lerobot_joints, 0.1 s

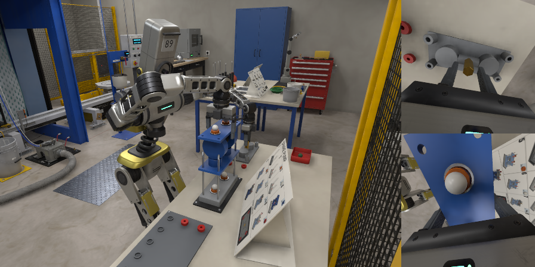R joints 125 13 -107 90 -56 83 -27, 408 -6 290, 0 0 -100, 99 11 0, 96. L joints 105 84 -120 110 -94 76 -147, 359 410 78, 0 0 -100, -12 99 0, 45. Torso joints 383. Base. Camera 877 -859 696, -51 77 -39, 83 55 -1
{"right_j1.pos": 125.3, "right_j2.pos": 13.0, "right_j3.pos": -107.1, "right_j4.pos": 90.4, "right_j5.pos": -55.6, "right_j6.pos": 82.9, "right_j7.pos": -26.6, "right_grip.pos": 87, "left_j1.pos": 104.9, "left_j2.pos": 83.8, "left_j3.pos": -119.7, "left_j4.pos": 110.3, "left_j5.pos": -93.8, "left_j6.pos": 75.6, "left_j7.pos": -146.5, "left_grip.pos": 41, "t1.pos": 383.3, "forward.pos": 0.0, "left.pos": 0.0, "turn_left.pos": 0.0}

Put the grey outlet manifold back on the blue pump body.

{"right_j1.pos": 123.8, "right_j2.pos": 12.9, "right_j3.pos": -109.2, "right_j4.pos": 92.6, "right_j5.pos": -57.0, "right_j6.pos": 79.5, "right_j7.pos": -25.6, "right_grip.pos": 78, "left_j1.pos": 103.1, "left_j2.pos": 83.2, "left_j3.pos": -120.8, "left_j4.pos": 109.6, "left_j5.pos": -94.8, "left_j6.pos": 72.7, "left_j7.pos": -146.3, "left_grip.pos": 41, "t1.pos": 383.3, "forward.pos": 0.0, "left.pos": 0.0, "turn_left.pos": 0.0}
